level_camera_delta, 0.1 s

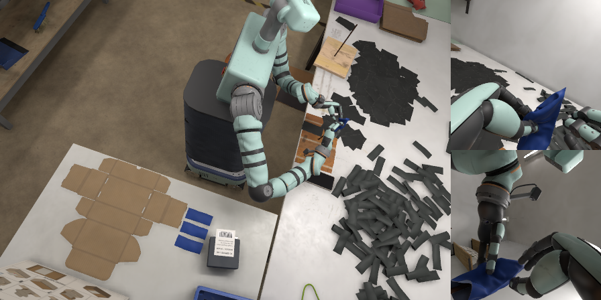R 585 1012 588, 79 12 60, -19 -89 42, 22, tips 13 22 105, 18 57 105, 3 57 105. L 606 1036 635, 46 41 -79, -87 0 -50, 0, tips 12 -32 105, 17 -42 105, 4 -42 105. Base. Camera 1992, 9 91 41, 100 -10 0

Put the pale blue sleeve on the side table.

R500500500500500500501t500500500i500500500m501500500 L502488496500500500500t502490497i499505498m500502499 B500500500
